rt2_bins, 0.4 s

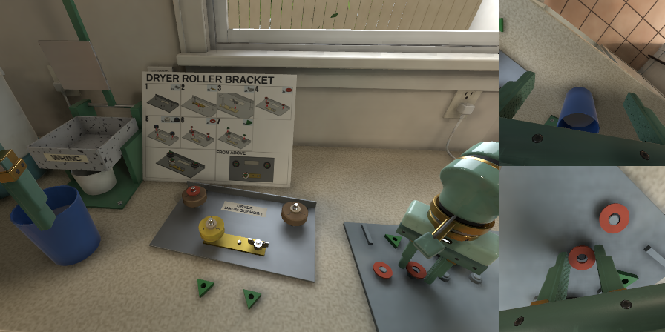R 296 -386 934, 0 0 -100, 88 48 0, 31. L 417 201 1125, 0 0 -100, 0 100 0, 110. Base. Head -18 36. Camera 175 -27 1327, 77 -25 -59, -31 -95 0

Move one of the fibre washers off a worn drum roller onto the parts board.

0 127 128 126 128 128 128 206 128 128 128 128 128 128 0 128 128 128 128 128
